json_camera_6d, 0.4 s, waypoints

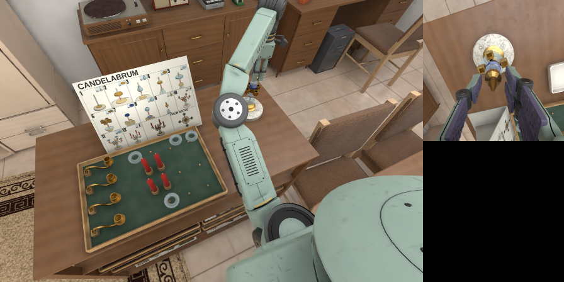R 179 -273 832, -2 55 83, 14 83 -54, 36. Base. Camera 763, 2 -55 -83
{"arm": {"position": [0.179, -0.273, 0.832], "rotation": [0.990, -0.104, 0.094, 0.138, 0.829, -0.543], "gripper": 0.036}, "base": [0.000, 0.000, 0.000]}

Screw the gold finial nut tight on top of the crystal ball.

{"arm": {"position": [0.179, -0.271, 0.834], "rotation": [0.488, -0.722, 0.491, 0.873, 0.416, -0.255], "gripper": 0.036}, "base": [0.000, 0.000, 0.000]}
